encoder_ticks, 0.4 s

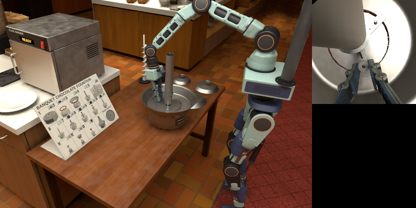R joints 8 65 24 79 -20 53 -144, 545 85 138, -22 7 -97, 29 96 1, 22. Torso joints 449. Base. Camera 151 1313 923, 27 -80 -54, -95 -33 1
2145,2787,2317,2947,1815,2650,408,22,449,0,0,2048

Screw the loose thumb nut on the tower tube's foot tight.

2145,2781,2310,2956,1829,2637,449,11,449,0,0,2048
